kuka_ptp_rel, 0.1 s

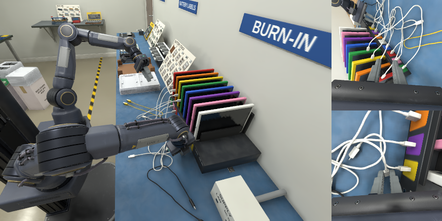R joints 17 43 26 77 -34 52 93, 617 -206 24, 26 19 -95, 93 20 30, 12. L joints 45 23 49 88 13 55 15, 538 188 199, 36 -70 -61, -28 55 -79, 24. Torso joints 400. Base. Camera 432 -585 607, 20 74 -64, 97 -24 1

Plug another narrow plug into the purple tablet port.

R: PTP_REL {A1 0.04, A2 -0.40, A3 0.10, A4 0.09, A5 0.19, A6 0.29, A7 -0.09}
R: GRIP(7.7)
